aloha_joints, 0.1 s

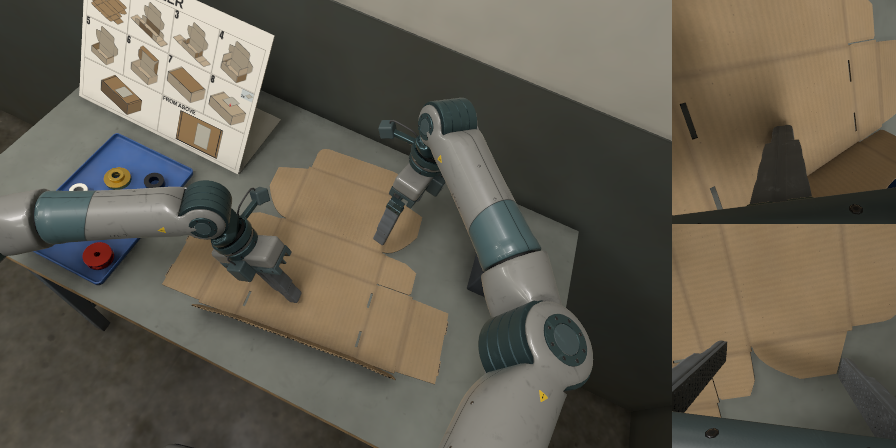R joints 80 31 -75 62 -100 97 -35, 751 -291 78, -4 1 -100, 91 -42 -4, 128. L joints 65 18 -77 96 -99 63 -118, 558 -124 16, -7 -58 -81, -14 -80 59, 0. Torso joints 657. Camera 266 -156 806, 51 -2 -86, 20 -97 14
[1.133, 0.313, -1.348, 1.675, -1.721, 1.108, -2.064, 0.00, 1.403, 0.540, -1.307, 1.086, -1.751, 1.685, -0.613, 1.00, 0.657]

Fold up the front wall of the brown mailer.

[1.121, 0.309, -1.365, 1.682, -1.724, 1.117, -2.054, 0.00, 1.403, 0.530, -1.312, 1.063, -1.762, 1.677, -0.616, 1.00, 0.656]
